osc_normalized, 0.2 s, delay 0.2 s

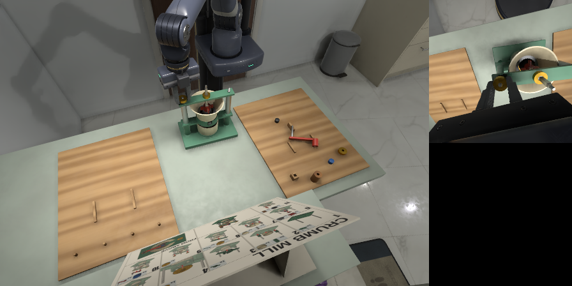R 483 -345 1044, 0 0 -100, -7 100 0, 27. Base. Camera 1036 -458 1582, -53 22 -82, 37 93 0

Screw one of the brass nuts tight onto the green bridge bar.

[-0.003, 0.004, 0.000, 0.000, 0.000, -0.222, 0.69, 0.000, 0.000, 0.000]
